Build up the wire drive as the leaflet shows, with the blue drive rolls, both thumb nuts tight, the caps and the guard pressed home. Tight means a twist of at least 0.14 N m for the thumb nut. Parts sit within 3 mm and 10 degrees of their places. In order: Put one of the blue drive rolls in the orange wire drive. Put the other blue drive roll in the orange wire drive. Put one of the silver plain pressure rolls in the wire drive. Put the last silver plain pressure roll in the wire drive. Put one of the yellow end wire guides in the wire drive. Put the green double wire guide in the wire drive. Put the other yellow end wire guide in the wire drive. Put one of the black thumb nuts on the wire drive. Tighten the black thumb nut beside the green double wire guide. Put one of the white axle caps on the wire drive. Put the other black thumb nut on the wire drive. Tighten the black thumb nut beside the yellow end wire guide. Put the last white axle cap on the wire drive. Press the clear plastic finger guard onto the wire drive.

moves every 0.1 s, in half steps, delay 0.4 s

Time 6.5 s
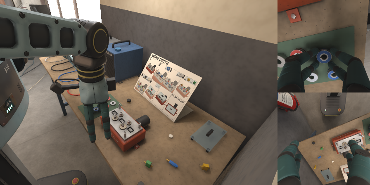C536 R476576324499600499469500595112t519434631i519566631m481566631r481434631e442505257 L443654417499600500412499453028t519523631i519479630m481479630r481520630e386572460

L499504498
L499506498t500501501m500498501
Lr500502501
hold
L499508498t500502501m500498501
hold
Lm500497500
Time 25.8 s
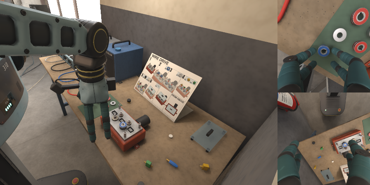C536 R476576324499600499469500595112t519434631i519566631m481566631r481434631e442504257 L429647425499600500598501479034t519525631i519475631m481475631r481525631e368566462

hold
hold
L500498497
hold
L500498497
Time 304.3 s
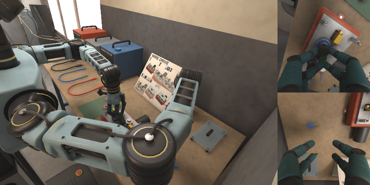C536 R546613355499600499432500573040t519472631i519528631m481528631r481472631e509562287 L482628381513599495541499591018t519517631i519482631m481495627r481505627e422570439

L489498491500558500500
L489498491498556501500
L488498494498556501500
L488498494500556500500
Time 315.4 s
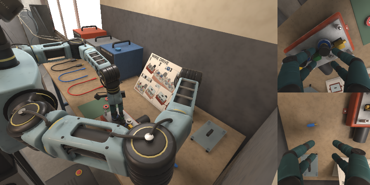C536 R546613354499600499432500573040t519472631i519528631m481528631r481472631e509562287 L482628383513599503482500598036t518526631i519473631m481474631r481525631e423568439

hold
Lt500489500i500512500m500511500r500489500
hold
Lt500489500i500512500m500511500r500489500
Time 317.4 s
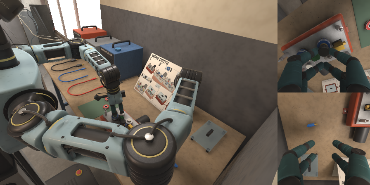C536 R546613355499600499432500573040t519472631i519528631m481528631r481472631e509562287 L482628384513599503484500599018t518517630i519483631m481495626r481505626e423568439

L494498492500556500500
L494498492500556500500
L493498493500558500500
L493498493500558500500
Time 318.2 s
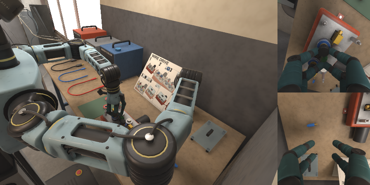C536 R546613355499600499432500573040t519472631i519528631m481528631r481472631e509562287 L482628381512599494545500589018t518517630i519483631m481495626r481505626e422570440

L489500495500556500500
L491500494500556500500
L489500495500556500500
L488500497500556500500
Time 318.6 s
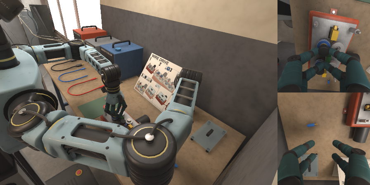C536 R546613355499600499432500573040t519472631i519528631m481528631r481472631e509562287 L481628380510599490570500571018t518517630i519483631m481495626r481505626e422571440

L489500498500556500500
L489500498500556500500
L489500498500558500500
L487500499500558500500
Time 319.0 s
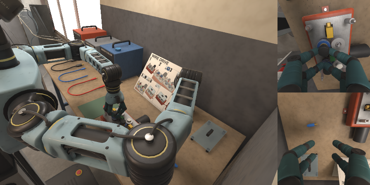C536 R546613355499600499432500573040t519472631i519528631m481528631r481472631e509562287 L480628379506599487589500545018t518517630i519483631m481495626r481505626e422571440

L487500499500556500500
L488500501500556500500
L488500501499556498500
L490500503499556498500
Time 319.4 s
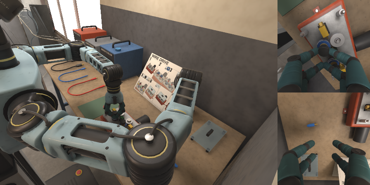C536 R546613354499600499432500573040t519472631i519528631m481528631r481472631e509562287 L478628378502599486599500515018t518517630i519483631m481495626r481505626e422572439

L490500503500556500500
L490500503500556500500
L491500504500556500500
L491500504500556500500
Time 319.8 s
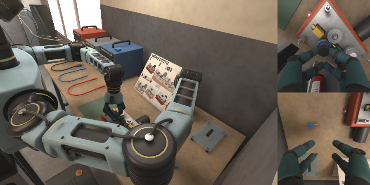C536 R546613355499600499432500573040t519472631i519528631m481528631r481472631e509562287 L477628378498599486599500483018t518517630i519483631m481495626r481505626e423572439

L491500504500556500500
L491500504500558500500
L492500506500558500500
L492500506500558500500
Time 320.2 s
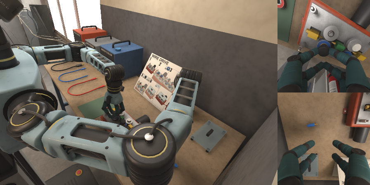C536 R546613355499600499432500573040t519472631i519528631m481528631r481472631e509562287 L475628379493599487588500453018t518517630i519483631m481495626r481505626e423573438

L492500506499556498500
L495500506499556498500
L495502506500556500500
L495500506500556500500
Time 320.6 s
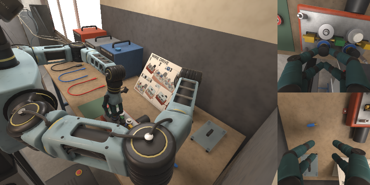C536 R546613355499600499432500573040t519472631i519528631m481528631r481472631e509562287 L474628380490599490569500428018t518517630i519483631m481495626r481505626e424572437

L495500506500556500500
L496500508500556500500
L496500508500558500500
L496500508500558500500
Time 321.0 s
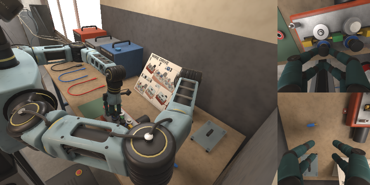C536 R546613355499600499432500573040t519472631i519528631m481528631r481472631e509562287 L473628381487599494543500410018t518517630i519483631m481495626r481505626e425572436

L497500510500558500500
L499500508500556500500
L499500508500556500500
L499500508500556500500
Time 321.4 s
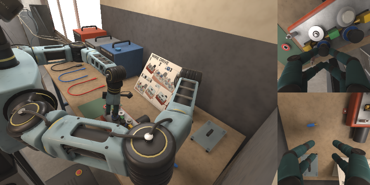C536 R546613355499600499432500573040t519472631i519528631m481528631r481472631e509562287 L473628383486599498513500401018t518517630i519483631m481495626r481505626e425572435

L500498507500556500500
L501498509500556500500
L501498509500556500500
L501498509500556500500
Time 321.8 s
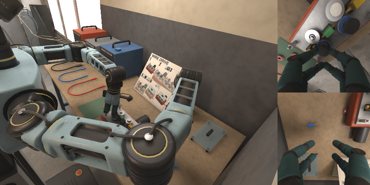C536 R546613355499600499432500573040t519472631i519528631m481528631r481472631e509562287 L473628384486599503481500402017t518517630i519483631m481495626r481505626e425571435

L503500508500556500500
L503500508500558500500
L505500506500558500500
L505500506500556500500
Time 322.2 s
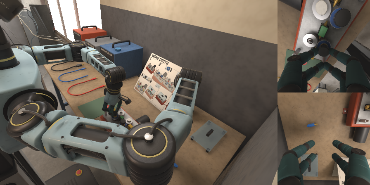C536 R546613355499600499432500573040t519472631i519528631m481528631r481472631e509562287 L474628385488599507451500413017t518517630i519483631m481495626r481505626e426570435

L505500506500556500500
L505500504500556500500
L505500504500556500500
L505500504500556500500t500475488i499539475r500476484
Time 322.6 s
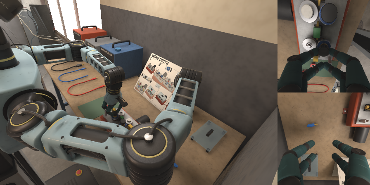C536 R546613355499600499432500573040t519472631i519528631m481528631r481472631e509562287 L475628387490599511426500433017t518517630i519483631m481495626r481505626e426570435

L505500504500556500500
L504500502500556500500
L504498502500556500500
L504498502500556500500
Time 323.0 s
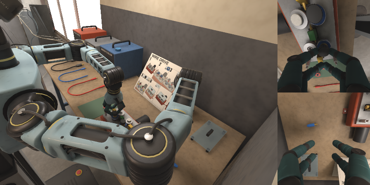C536 R546613355499600499432500573040t519472631i519528631m481528631r481472631e509562287 L476628387494599513409500459017t518517630i519483631m481495626r481505626e426569435

L504498499500556500500
L504500499500558500500
L504500499500558500500
L503500498500558500500
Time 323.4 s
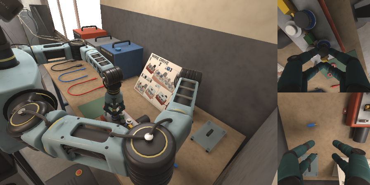C536 R546613355499600499432500573040t519472631i519528631m481528631r481472631e509562287 L477628388498599514401500490017t518517630i519483631m481495626r481505626e425568435

L505500496500556500500
L503498498500554500500
L503498498500548500500
L500498497500538500500
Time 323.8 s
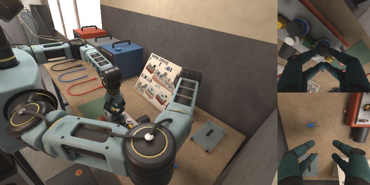C536 R546613355499600499432500573040t519472631i519528631m481528631r481472631e509562287 L479628388503599514402500522017t518517630i519483631m481495626r481505626e425568436

L499498498500524500500
hold
hold
hold
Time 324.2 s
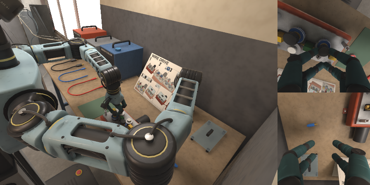C536 R546613355499600499432500573040t519472631i519528631m481528631r481472631e509562287 L480628387506599513411500546017t518517630i519483631m481495626r481505626e424568437

hold
L497496500t500481492i499531483m500519489r500481489
Lt500493498i500511496m500507497r500493497
L497494500t500501500i500499500m500499500r500501500
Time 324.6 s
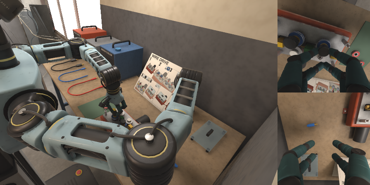C536 R546613355499600499432500573040t519472631i519528631m481528631r481472631e509562287 L480628387508599512417500555018t518517630i519483631m481495626r481505626e424567437

L497492500500498500500t500503500i500497500m500497500r500503500
L496492501500484500500t500505500i500495500m500495500r500505500
L492492503500466500500t500508500i500493499m500487502r500513502
L490496503500440500500t500507500i500494500m500485503r500515503
L487498502500418500500t500503500m500487503r500513503
L484498502500404500500i500499500m500491502r500509502
L481498501500398500500t500499501m500495502
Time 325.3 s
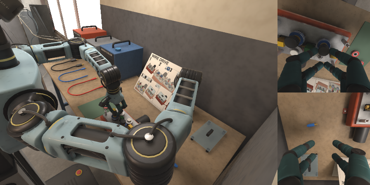C536 R546613355499600499432500573040t519472631i519528631m481528631r481472631e509562287 L480627387507599512414500552027t518521630i519478631m481491627r481509627e424567437

L482498498500396500500r500503501
L483500497500396500500
L484500495500396500500m500499500
L483500493500396500500r500501500
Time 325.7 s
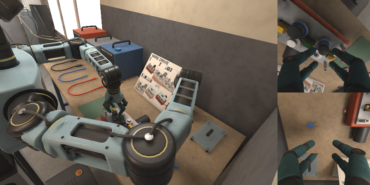C536 R546613355499600499432500573040t519472631i519528631m481528631r481472631e509562287 L478627387501599514400500510036t518526630i519474631m481476630r481523630e425567435

L484498492500394500500
L486498491500394500500
L490498490500396500500
L492498489502396499500
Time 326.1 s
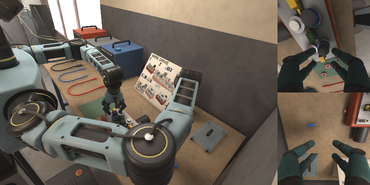C536 R546613355499600499432500573040t519472631i519528631m481528631r481472631e509562287 L476627387494599513408499460035t518526631i519474631m481474631r481525631e426568435

L495498486502396499500
L495498484500394500500
L497500482500394500500
L498500484500396500500
